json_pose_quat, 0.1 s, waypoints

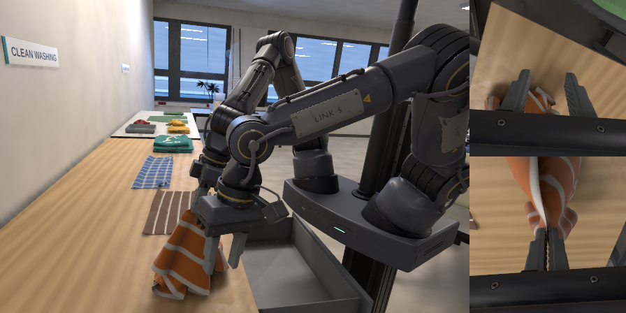R 552 -92 1013, 29 -10 -95, 34 94 0, 3. L 595 115 1012, 13 -5 -99, 99 1 13, 40. Base. Camera 797 446 1318, -52 -81 -28, -85 52 7
{"right": {"position": [0.552, -0.092, 1.013], "rotation": [0.154, 0.169, 0.973, -0.026], "gripper": 0.003}, "left": {"position": [0.595, 0.115, 1.012], "rotation": [0.062, 0.703, 0.708, 0.029], "gripper": 0.040}, "base": [0.000, 0.000, 0.000]}

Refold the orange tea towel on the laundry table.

{"right": {"position": [0.537, -0.087, 0.998], "rotation": [0.157, 0.168, 0.973, -0.026], "gripper": 0.001}, "left": {"position": [0.594, 0.115, 1.013], "rotation": [0.067, 0.699, 0.711, 0.030]}, "base": [0.001, 0.000, 0.001]}
